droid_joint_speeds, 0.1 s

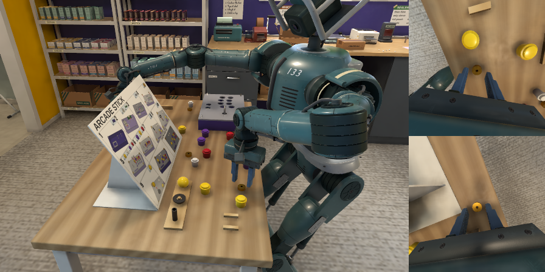R joints 93 29 -109 42 -63 72 -52, 649 -285 46, 12 21 -97, 87 -49 0, 39. L joints 110 47 -120 136 -91 70 -50, 307 164 39, 0 0 -100, 70 -71 0, 39. Torso joints 327. Base. Camera 585 795 572, -21 -85 -49, -97 25 0

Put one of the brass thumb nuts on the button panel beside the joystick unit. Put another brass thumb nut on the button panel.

[-0.12, -0.02, 0.01, -0.05, -0.01, -0.09, -0.04, 0.64, -0.19, -0.05, -0.10, -0.06, -0.25, -0.10, 0.07, 0.65, 0.000, 0.000, 0.000, 0.00]
